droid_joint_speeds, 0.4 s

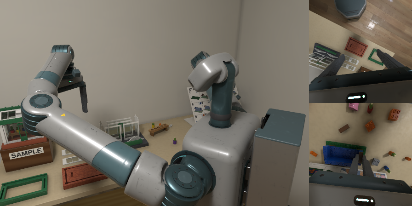R joints 124 39 109 87 -125 -54 -76, 272 -811 869, 0 0 -100, 55 84 0, 15. L joints 112 16 -83 67 105 -110 56, 668 82 1164, 0 0 -100, 0 100 0, 128. Torso joints 628. Base. Camera -153 663 1561, 53 -78 -35, -83 -55 -2

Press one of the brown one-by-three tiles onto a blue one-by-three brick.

[-0.01, 0.00, 0.01, -0.01, 0.00, 0.00, 0.01, 1.00, 0.00, 0.00, 0.00, 0.00, 0.00, 0.00, 0.00, 0.00, 0.000, 0.000, 0.000, 0.000]
